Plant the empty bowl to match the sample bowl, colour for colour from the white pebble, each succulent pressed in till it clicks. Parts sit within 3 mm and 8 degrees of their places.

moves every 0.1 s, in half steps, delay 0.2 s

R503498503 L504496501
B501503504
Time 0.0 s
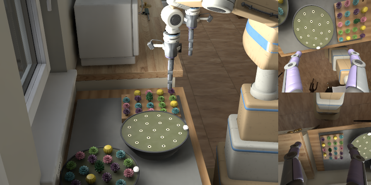C531 R553668621499600499488499401126t500426646i500574647e577573664 L527669555500600500513500599126t500575646i500426647e559580516

B505509514
B510518526
B514527539
L499502491 B517535551
B520542561
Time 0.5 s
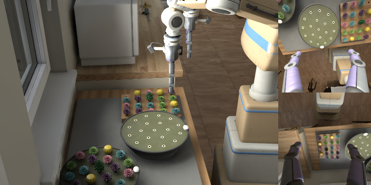C531 R546668605499600498497498400126t500426646i500574647e568573652 L527669537501600499503501600126t500575646i500426647e561580503

B521546566
B523550571
R506496502 B524552574
B524552574
B523549570
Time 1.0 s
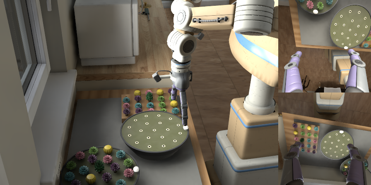C531 R536668560499600499521499402126t500426646i500574647e544573608 L532669489501600500480500598126t500575646i500426647e575580461

B521544564
B518539555
B515532546
B511523534
B507514521
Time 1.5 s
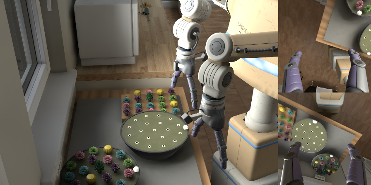C531 R536668515500600499543499410126t500426646i500574647e532573565 L549669445500600500458500591126t500575646i500426647e597580429

B503506508
hold
hold
hold
hold
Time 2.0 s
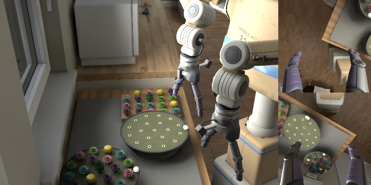C531 R537668509500600498546499411126t500426646i500574647e531573557 L552669440501600500455500589126t500575646i500426647e601580424

hold
hold
hold
R496510530500494500500t500507500i500493500
R490524556500486500500t500512500i500488500
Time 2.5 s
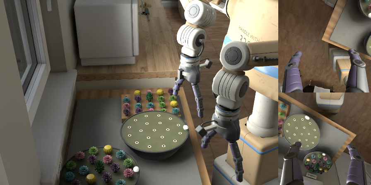C531 R537668508500600499546499411126t500426646i500574647e532573557 L552669439501600500455500589126t500575646i500426647e601580424

R487532573500480500500t500511500i500489500
R484536583500478500500t500509499i500490499
R483542593500476500500t500506500i500489500e461512557
R482544595500474500500t500505500i500489500e464514560
R483542591500474500500t500506500i500488500e467518557
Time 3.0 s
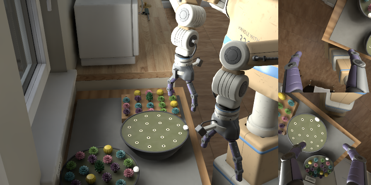C531 R532678528500600498561499421099t500441646i500557647e522575570 L552669439501600500455500589126t500575646i500426647e601580424

R484542589500476500500t500507500i500489500e463532562
R486534575500480500500t500508500i500489500e461544563
R489526560500484500500t500508500i500488500e467548557
R493514534t500508500i500490500e483532534
R499504510t500508500i500495500
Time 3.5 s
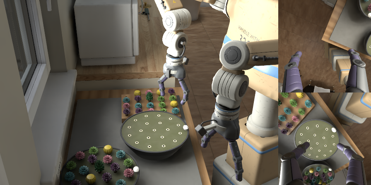C531 R528688549501600497577498436071t500452646i500540647e512584587 L552669439501600500455500589126t500575646i500426647e601580424

R504498501502500501500t500508500i500497500
Rt500510500
Rt500505499i500488498
Rt500504500i500499500
R501496503
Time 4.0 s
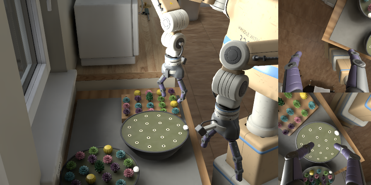C531 R527689550501600498577498436050t500465646i500532647e512585588 L552669439501600500455500589126t500575646i500426647e601580424

hold
R502496501
hold
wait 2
R507510525
R511526550500502500500e483540541
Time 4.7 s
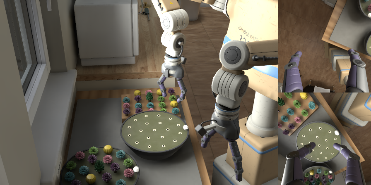C531 R527689550501600498577498436050t500466646i500533647e512585589 L552669439501600500455500589126t500575646i500426647e601580424

R514536568e478562560
R513542578500502500500e484564570
R515548585499504502500e492568584
R516550587e502572591
R517550592500502500500e516572602 Le495504503
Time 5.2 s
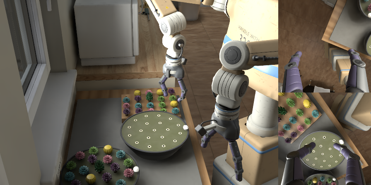C531 R530698566501600498576498435050t500466646i500533647e508600606 L552669439501600500455500589126t500575646i500426647e601581424

R519548592500504500500e529560606
R517546585e540552603
R513544582501502503500e548544598
R511536571501502503500e549530581
R510528554500502500500e545520563
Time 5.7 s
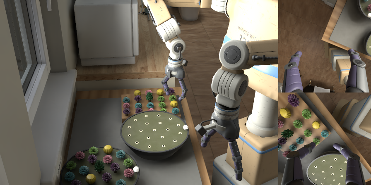C531 R534712591501600498574498433050t500466646i500533647e517616634 L552669440501600500455500589126t500575646i500426647e601581424

R507516532500502500500e528512536
R503502509
hold
hold
hold
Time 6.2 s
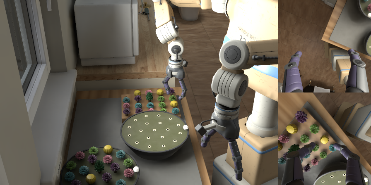C531 R535718601500600498573498432050t500466646i500533647e523619644 L552669440501600500455500589126t500575646i500426647e601581424

hold
R505498497
hold
hold
R503496499
hold
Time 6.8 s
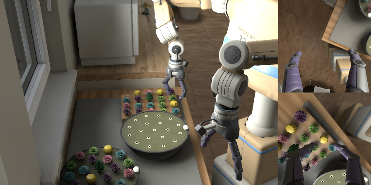C531 R535718600500600498573498432050t500466646i500533647e523619643 L552669440501600500455500589126t500575646i500426647e601581424

hold
R503512499
R502526501
R502532501
R500536500
R500534500
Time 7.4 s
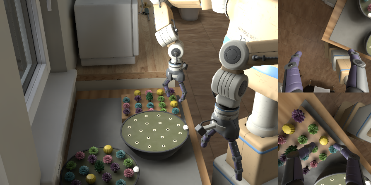C531 R535723600501600498573498432050t500466646i500533647e523622642 L552669440501600500455500589126t500575646i500426647e601581424

R502528501
R503514499
hold
hold
hold
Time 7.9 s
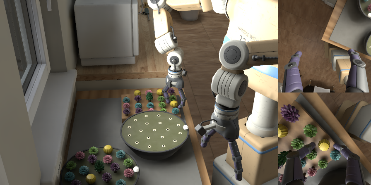C531 R535730600500600498573498432050t500466646i500533647e522625640 L552669440501600500455500589126t500575646i500426647e601581424

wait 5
R503500503
hold
R502500501
hold
hold
hold
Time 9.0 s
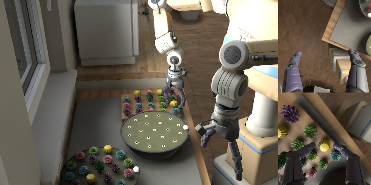C531 R535730600500600498573498432050t500466646i500533647e523625641 L552669440501600500455500589126t500575646i500426647e601581424

Rt500505500i500495500
hold
Rt500505500i500495500
Rt500505500i500494500
Rt500505500i500495500
Rt500505500i500495500
Rt500505500i500494500
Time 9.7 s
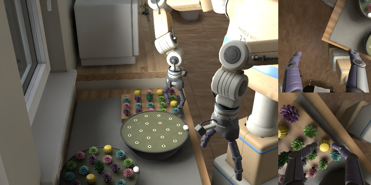C531 R535730600500600498573498432036t500474646i500526647e522625641 L552669440501600500455500589126t500575646i500426647e601581424

Rt500501500i500499500
Rt500508497i500487496
Rt500516494i500476490
Rt500522491i500468485
hold
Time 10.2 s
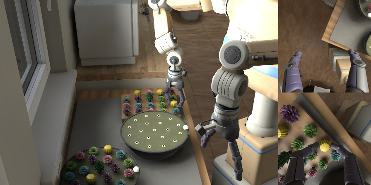C531 R535730600500600498573498432028t500478646i500522647e523625641 L552669440501600500455500589126t500575646i500426647e601581424

Rt500522491i500469486
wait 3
R502482501
R502462501501500503500
R503446499
R503434497
